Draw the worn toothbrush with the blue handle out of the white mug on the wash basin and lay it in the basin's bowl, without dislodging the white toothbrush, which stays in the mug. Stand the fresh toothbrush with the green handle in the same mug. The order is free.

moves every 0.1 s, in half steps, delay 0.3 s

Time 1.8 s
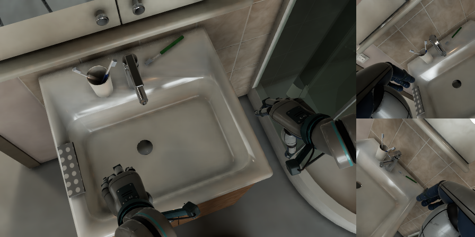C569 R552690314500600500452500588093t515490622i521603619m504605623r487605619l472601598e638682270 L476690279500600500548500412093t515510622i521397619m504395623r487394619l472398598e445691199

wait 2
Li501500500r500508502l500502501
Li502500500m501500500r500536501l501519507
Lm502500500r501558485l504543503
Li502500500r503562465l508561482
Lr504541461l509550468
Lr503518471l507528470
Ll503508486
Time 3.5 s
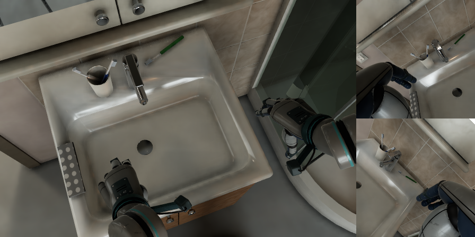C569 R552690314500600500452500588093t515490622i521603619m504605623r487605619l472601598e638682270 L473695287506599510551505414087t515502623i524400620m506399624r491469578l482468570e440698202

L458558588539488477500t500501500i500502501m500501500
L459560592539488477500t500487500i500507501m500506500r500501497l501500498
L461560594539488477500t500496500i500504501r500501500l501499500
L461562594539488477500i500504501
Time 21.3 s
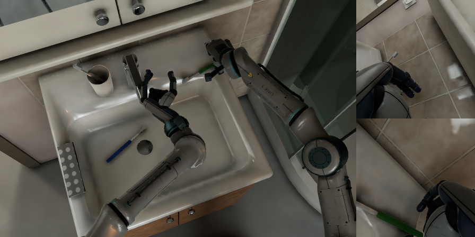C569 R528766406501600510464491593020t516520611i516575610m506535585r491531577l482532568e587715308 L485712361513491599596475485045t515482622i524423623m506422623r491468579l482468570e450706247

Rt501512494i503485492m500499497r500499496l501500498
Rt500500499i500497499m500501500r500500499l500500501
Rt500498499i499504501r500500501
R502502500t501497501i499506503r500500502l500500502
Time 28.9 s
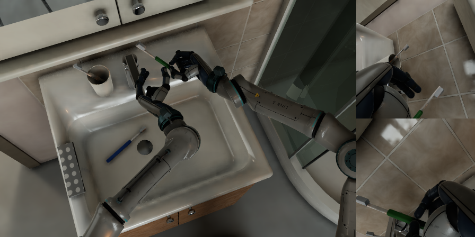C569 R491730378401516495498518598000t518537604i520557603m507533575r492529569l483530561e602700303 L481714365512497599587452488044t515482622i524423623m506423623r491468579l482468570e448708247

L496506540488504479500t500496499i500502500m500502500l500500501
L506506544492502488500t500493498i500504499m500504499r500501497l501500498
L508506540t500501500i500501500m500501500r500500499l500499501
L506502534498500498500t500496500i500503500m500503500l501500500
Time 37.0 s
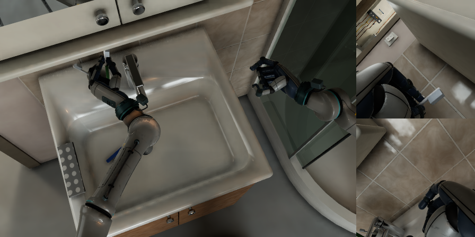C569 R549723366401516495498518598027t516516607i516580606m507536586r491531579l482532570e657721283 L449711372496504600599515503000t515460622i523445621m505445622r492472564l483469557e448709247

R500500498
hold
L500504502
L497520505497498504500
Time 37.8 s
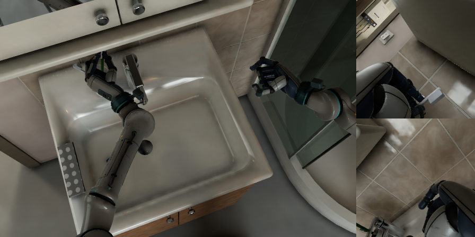C569 R549723366401516495498518598027t516516607i516580606m507536586r491531578l482532570e657721283 L444717380496501600597522504000t515460622i523445621m505445622r492472564l483469557e451712252

L490560500e495532507
L490554500
L490548500
L494540501
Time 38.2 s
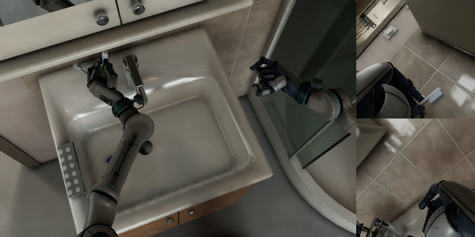C569 R549723366401516495498518598027t516516607i516580606m507536586r491531579l482532570e657721283 L442729381496503600597524503000t515460622i523445621m505445622r492472564l483469557e451717254

L494530501
L496518499
hold
L500500500498500500500
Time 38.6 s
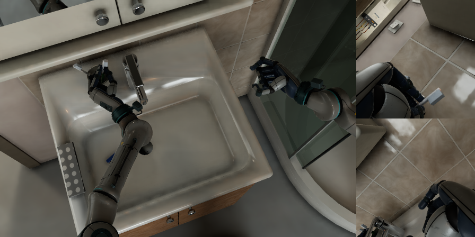C569 R549723366401516495498518598027t516516607i516580606m507536586r491531579l482532570e657721283 L441740381496503600597524503000t514460622i523445621m505445622r492471564l483469556e451722256

hold
hold
L500500500t501490496i500505499m500506498r500500499
Lt500496499i500502500m500502500l501500500
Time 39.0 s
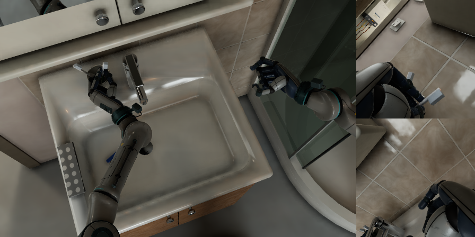C569 R549723366401516495498518598027t516516607i516580606m507536586r491531578l482532570e657721283 L440743381496503600597524503000t514460622i523445621m505445622r492471564l483469556e451723256

Lt500501500i500499500m500499500r499500500l499500500
Lt500503500i500497501m500497500r499500500l499500500
Lt500505499i500495501m500495499r499500500l500500501
Lt500507499i500493501m500493499r500500503l500499504
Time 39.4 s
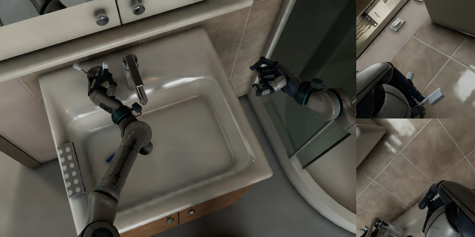C569 R549723366401516495498518598027t516516607i516580606m507536586r491531579l482532570e657721283 L440742381496503600597524503001t514461622i524445621m505445623r492471564l483469556e451723256

Lt501505500i500495501m500495500r500498510l501500506
Lm501497500l500499510
L500500498t501505500i500494500m501495500r500499505l500500506
L503498486t500508500i500491500m501491500r500499505l500499506
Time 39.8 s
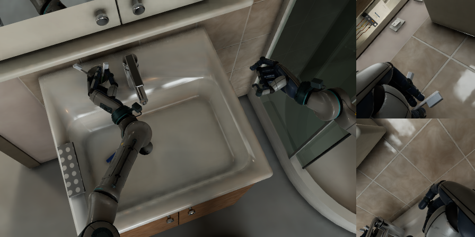C569 R549723366401516495498518598027t516516607i516580606m507536586r491531578l482532570e657721283 L440742381496503600597524503011t514465622i523440622m505440622r491471565l482469557e451723256

L506496471t500505500i500495500m500495500r500499503l500499503
L509494457t500510501i501489500m500490501r500499503
L508494449t500504500i500496499m500497500r500499502l500499502
L510492439t500509500i500491499m500491500l500500503
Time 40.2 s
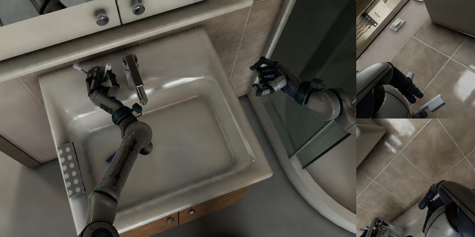C569 R549723366401516495498518598027t516516607i516580606m507536586r491531578l482532570e657721283 L440742381496504600597524503020t515470622i523435623m506435622r491470574l482469565e450722255

L514488431t500503500i500498500m500498500
L521482425t500509500i500492500m500492500l500500501
L526476421t500505500i500496500m500496500l500500501e471486441
L524472419t500508500i500492500m500491500
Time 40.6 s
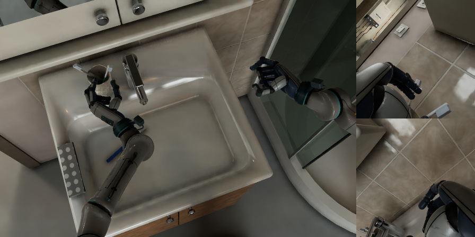C569 R549723366401516495498518598027t516516607i516580606m507536586r491531579l482532570e657721283 L442741369496504600597523503039t515479622i524425623m506426623r491469578l482467569e444718247

L525470417t500506500
L526470420t500507500i500493500m500493500
L525474423t500506500i500495500m500495500
L520478439m500496500
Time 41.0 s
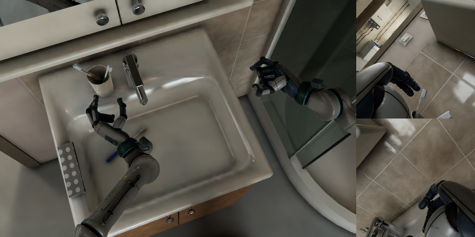C569 R549723366401516495498518598027t516516607i516580606m507536586r491531579l482532570e657721283 L447736352496504600597523503054t515487622i524418623m506418623r491468578l482468570e438715234

L515482456
L508490479
hold
hold
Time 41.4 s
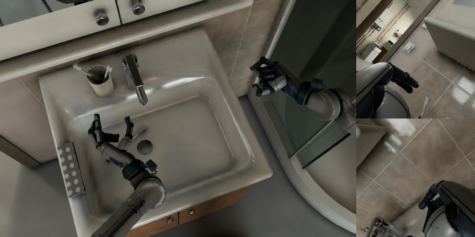C569 R549723366401516495498518598027t516516607i516580606m507536586r491531579l482532570e657721283 L452731337496504600597523503067t515494622i524411623m507411623r491468578l481468570e435713222

hold
hold
hold
hold
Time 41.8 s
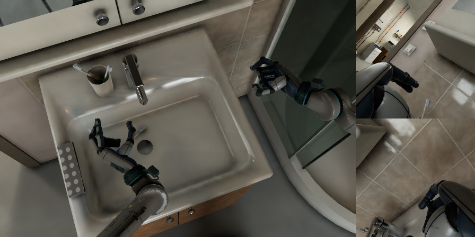C569 R549723366401516495498518598027t516516607i516580606m507536586r491531579l482532570e657721283 L454729333496504600597524503070t515495622i524410623m507410623r491468578l481468570e434713219

hold
hold
hold
hold
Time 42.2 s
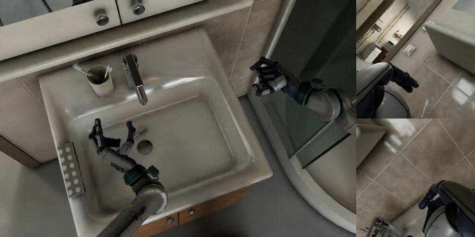C569 R549723366401516495498518598027t516516607i516580606m507536586r491531579l482532570e657721283 L454729333496503600597524503070t515495622i524410623m507410623r491468578l481468570e434713219

hold
hold
hold
hold
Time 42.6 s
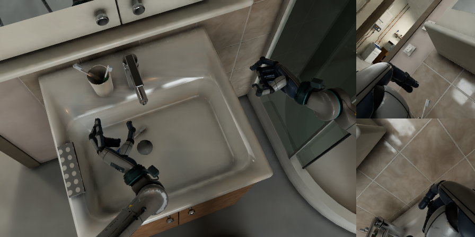C569 R549723366401516495498518598027t516516607i516580606m507536586r491531579l482532570e657721283 L454729333496503600597524503070t515495622i524410623m507410623r491468578l481468570e434713219

done
